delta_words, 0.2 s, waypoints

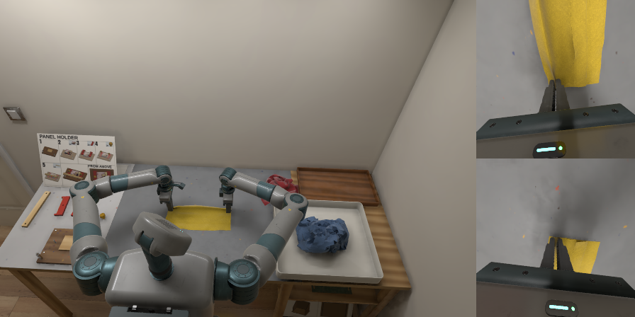R -30 1335 967, -1 100 0, -3 0 -100, 7. L -335 1335 975, 0 100 -1, -1 -1 -100, 4. Base. Camera 1349, 1 70 71, 100 -2 0

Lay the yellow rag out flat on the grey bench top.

R right 1 up 31 near 11 tipnear 1 open 1 L left 2 up 33 near 10 tipaway 0 close 4 B500500500
